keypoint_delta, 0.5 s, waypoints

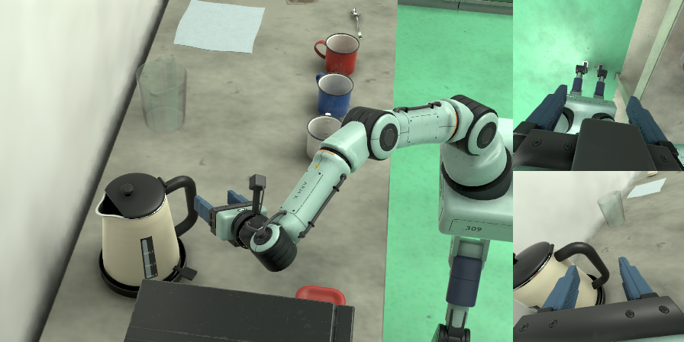R -54 1216 1132, -48 35 81, 88 22 43, 61. L 564 1038 986, 0 100 0, -99 0 14, 94. Camera 1407, 1 71 71, 100 -2 0

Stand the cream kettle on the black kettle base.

R500502500
